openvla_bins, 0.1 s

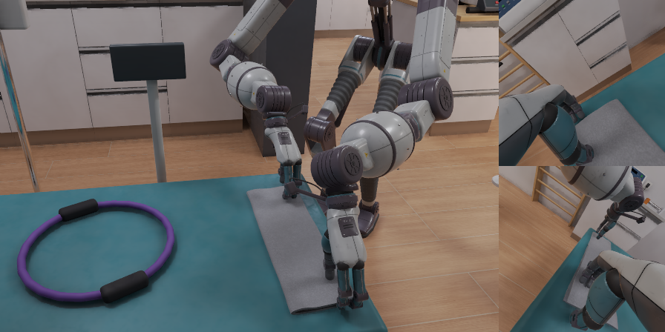R 110 55 1248, -1 87 48, 20 48 -86, 62, tips 21 17 154, 30 100 155, 6 99 155. L 185 254 898, 0 88 48, -21 -47 86, 61, tips 21 -16 153, 30 -97 155, 6 -97 155. Camera 688, 1 -87 -49

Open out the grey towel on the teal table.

129 128 127 128 128 128 115 128 129 128 128 127 128 128 127 128 128 127 129 128 128 128 112 128 127 128 128 129 128 128 129 128
